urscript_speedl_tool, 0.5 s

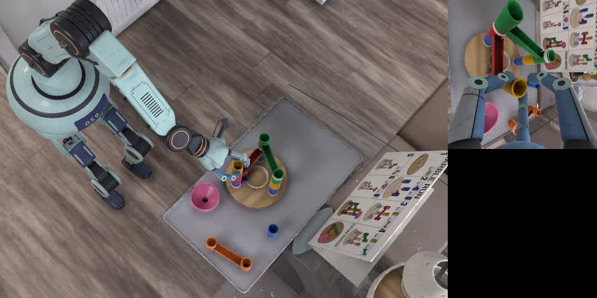R 54 1325 516, 71 70 -6, 28 -36 -89, 29, tips 0 -24 146, 16 9 145, -21 14 147. Camera 2277, 0 92 39, 100 -1 0

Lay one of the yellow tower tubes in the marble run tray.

speedl(in_tool([0.023, 0.016, -0.028, 0.00, 0.00, 0.00]), a=5)
rq_move(230)
set_thumb([0.000, 0.000, 0.000])
set_index([0.000, 0.000, 0.000])
set_middle([0.000, 0.000, 0.000])
